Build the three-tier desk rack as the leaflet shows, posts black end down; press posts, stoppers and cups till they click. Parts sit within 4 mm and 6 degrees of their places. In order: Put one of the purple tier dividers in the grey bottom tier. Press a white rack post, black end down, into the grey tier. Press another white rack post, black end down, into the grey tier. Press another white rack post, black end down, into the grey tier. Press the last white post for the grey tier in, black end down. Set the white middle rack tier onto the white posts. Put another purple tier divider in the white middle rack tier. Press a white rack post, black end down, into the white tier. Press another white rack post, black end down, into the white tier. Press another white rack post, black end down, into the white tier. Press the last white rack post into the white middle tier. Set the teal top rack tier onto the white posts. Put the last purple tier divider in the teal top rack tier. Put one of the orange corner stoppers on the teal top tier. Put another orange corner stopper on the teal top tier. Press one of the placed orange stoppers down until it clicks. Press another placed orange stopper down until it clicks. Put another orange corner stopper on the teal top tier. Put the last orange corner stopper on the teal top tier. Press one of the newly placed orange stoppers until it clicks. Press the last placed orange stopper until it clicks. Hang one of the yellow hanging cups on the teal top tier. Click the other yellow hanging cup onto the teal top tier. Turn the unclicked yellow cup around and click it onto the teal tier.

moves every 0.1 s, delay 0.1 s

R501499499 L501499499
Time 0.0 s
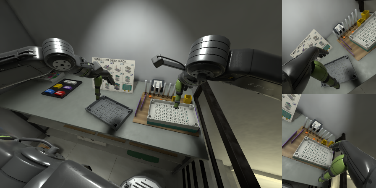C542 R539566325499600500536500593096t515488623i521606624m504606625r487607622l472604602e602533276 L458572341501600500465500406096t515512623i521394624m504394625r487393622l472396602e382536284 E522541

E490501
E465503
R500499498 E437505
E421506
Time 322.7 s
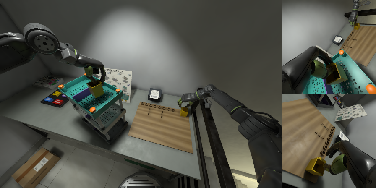C543 R585645372503599512404500527026t515527624i523567625m506567625r490540566l479539559e607581291 L451566343500600500437500422005t515465624i523446625m506445625r490458556l478458551e381534274 E500543

R498513498
R498516498
R500516499
R500513499
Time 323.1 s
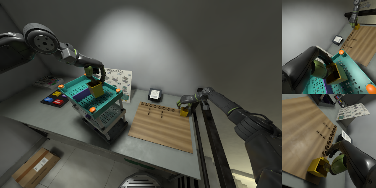C543 R584652372503599511404500528026t515527624i523567625m506567625r490540566l479539559e604584292 L451566343500600500437500422005t515465624i523446625m506445625r490458556l478458551e381534274 E500543

R500508498
R500504498
hold
hold
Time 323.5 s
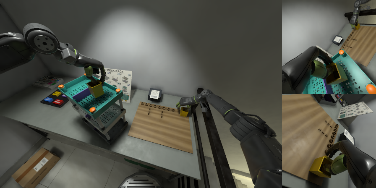C543 R584655372503599512404500527026t515527624i523567625m506567625r490540566l479539559e603585292 L451566343500600500437500422005t515465624i523446625m506445625r490458556l478458551e381534274 E500543

hold
R500497499
R500496498
hold
hold
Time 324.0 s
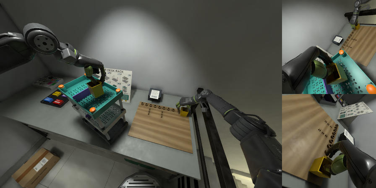C543 R584655372503599512404500528026t515527624i523567625m506567625r490540566l479539559e604585292 L451566343500600500437500422005t515465624i523446625m506445625r490458556l478458551e381534274 E500543

hold
Rt500505500i500495500m500495500
R500498499
Ri500495500m500495500
Rt500504500i500495500m500495500
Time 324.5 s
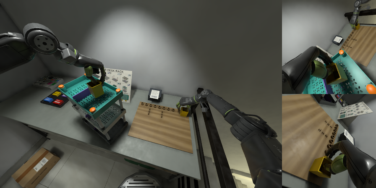C543 R584655372503599512404500527017t515531624i524563625m506563625r490540566l479539559e604585292 L451566343500600500437500422005t515465624i523446625m506445625r490458556l478458551e381534274 E500543

Ri500495500m500495500
Rt500503500i500495500m500495500
Rt499504500i500495500m500495500
Ri500494500m500495500
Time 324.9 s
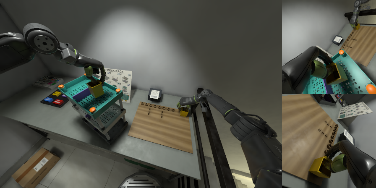C543 R584655372503599512404500527009t516534624i524557626m506558625r490540566l479539559e604585292 L451566343500600500437500422005t515465624i523446625m506445625r490458556l478458551e381534274 E500543

Rt500501500i500499500m500499500
R501495498t501508497i499497498m500497498r500500499l500500499 L501499499
R501489498t502515495i498494497m500495497r500500497l500500497
R500478498t502518494i498492497m499493496l501500497
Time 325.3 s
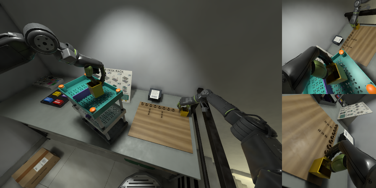C543 R584653372503599512404500527006t515535624i524556626m506556625r490540565l479539559e605584291 L451566343500600500437500422005t515465624i523446625m506445625r490458556l478458551e382534274 E500543

R500467497r500500497e513483497
R497458496501502500500i498490496m499492496r500500497l501501498 L501498497500499500500
R495453495500504500500l501501498 L503498496501497500500
R491451489500509500500r500500497l500500498 L507497495501494499500
